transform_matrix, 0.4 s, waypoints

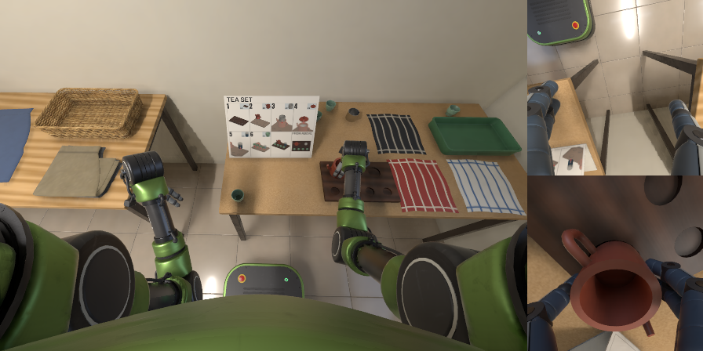R 605 -351 815, 0 0 -100, -86 51 0, 71, tips 0 -45 145, 12 42 146, -12 44 147. L 376 373 984, 0 0 -100, 26 97 0, 126, tips 0 75 145, 12 -74 147, -12 -74 147. Base. Camera 99 1 1645, 48 1 -88, 2 -100 0
right matrix: -0.513 -0.858 0.001 0.605 -0.858 0.513 0.005 -0.351 -0.004 0.002 -1.000 0.815; gripper: 0.071; thumb: 0.000 -0.045 0.145; index: 0.012 0.042 0.146; middle: -0.012 0.044 0.147
left matrix: -0.965 0.261 0.004 0.376 0.261 0.965 -0.002 0.373 -0.004 -0.001 -1.000 0.984; gripper: 0.126; thumb: 0.000 0.075 0.145; index: 0.012 -0.074 0.147; middle: -0.012 -0.074 0.147
base: 0.000 0.000 0.000

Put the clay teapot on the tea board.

right matrix: -0.513 -0.858 0.002 0.605 -0.858 0.513 0.004 -0.351 -0.005 0.000 -1.000 0.811; gripper: 0.056; thumb: 0.000 -0.024 0.142; index: 0.012 0.025 0.144; middle: -0.012 0.026 0.145
left matrix: -0.965 0.261 0.004 0.376 0.261 0.965 -0.003 0.373 -0.005 -0.002 -1.000 0.984
